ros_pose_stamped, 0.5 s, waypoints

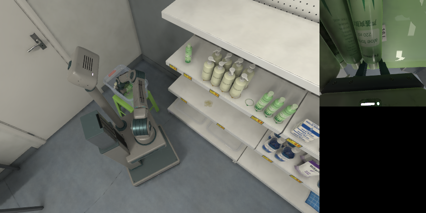R -1 583 472, -29 -6 -95, 40 -91 -7, 32. Base. Camera 83 -446 1890, 13 45 -88, 90 -43 -9
pose: {position: {x: -0.0008, y: 0.5829, z: 0.4717}, orientation: {x: -0.966, y: -0.209, z: 0.150, w: 0.004}}
gripper: {position: 0.0322}
base: {forward: 0.0000, left: 0.0000, turn_left: 0.000}

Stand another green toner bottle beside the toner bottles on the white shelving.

pose: {position: {x: 0.0012, y: 0.5822, z: 0.4965}, orientation: {x: -0.967, y: -0.208, z: 0.148, w: 0.005}}
gripper: {position: 0.0000}
base: {forward: 0.0001, left: -0.0001, turn_left: 0.000}
